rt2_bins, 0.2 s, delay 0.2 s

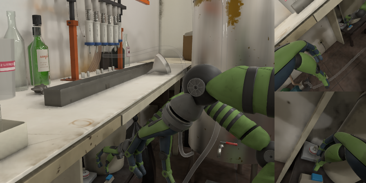R 809 -236 108, 39 -8 -92, 90 -19 40, 33, tips 15 17 147, 23 65 144, 6 65 144. L 400 299 427, -1 0 -100, -96 26 1, 68, tips 14 0 145, 23 -83 144, 6 -82 144. Camera 273 809 727, 32 -93 -19, -95 -32 0

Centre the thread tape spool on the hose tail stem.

0 128 128 128 128 128 128 184 128 128 128 128 128 128 128 128 128 128 128 128 128 128 128 109 128 128 128 128 128 128 128 128 128
